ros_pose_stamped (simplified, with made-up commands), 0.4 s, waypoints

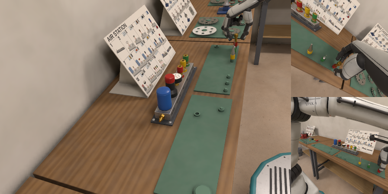R 471 -435 70, -1 0 -100, 100 1 -1, 36, tips 21 37 176, 34 95 178, 9 95 178, -14 57 94, -31 55 84. Base. Camera 396 801 598, 38 -72 -58, -92 -37 -13
pose: {position: {x: 0.4713, y: -0.4353, z: 0.0703}, orientation: {x: -0.705, y: -0.710, z: 0.001, w: 0.004}}
gripper: {position: 0.0362}
thumb: {thumb_x: 0.0207, thumb_y: 0.0374, thumb_z: 0.1760}
index: {index_x: 0.0340, index_y: 0.0948, index_z: 0.1777}
middle: {middle_x: 0.0090, middle_y: 0.0951, middle_z: 0.1779}
ring: {ring_x: -0.0140, ring_y: 0.0573, ring_z: 0.0936}
little: {little_x: -0.0305, little_y: 0.0553, little_z: 0.0843}
base: {forward: 0.0000, left: 0.0000, turn_left: 0.000}

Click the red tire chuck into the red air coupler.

pose: {position: {x: 0.4720, y: -0.4351, z: 0.0406}, orientation: {x: -0.702, y: -0.712, z: -0.002, w: 0.001}}
gripper: {position: 0.0360}
thumb: {thumb_x: 0.0208, thumb_y: 0.0374, thumb_z: 0.1760}
middle: {middle_x: 0.0090, middle_y: 0.0952, middle_z: 0.1778}
ring: {ring_x: -0.0140, ring_y: 0.0573, ring_z: 0.0929}
little: {little_x: -0.0300, little_y: 0.0547, little_z: 0.0834}
base: {forward: -0.0002, left: -0.0002, turn_left: 0.000}
